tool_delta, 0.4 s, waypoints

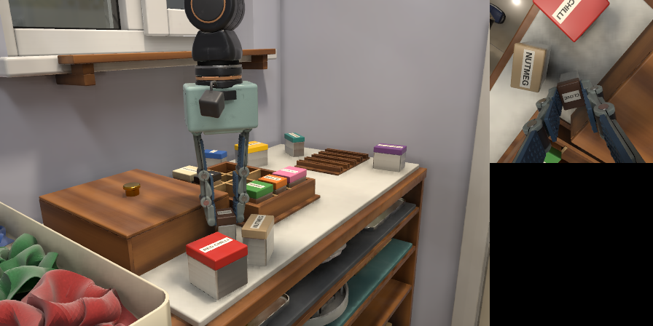R -37 225 557, 0 100 1, -98 0 -21, 28. Camera 1080, -1 27 96, 100 3 0

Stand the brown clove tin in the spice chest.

R491498434500500504490
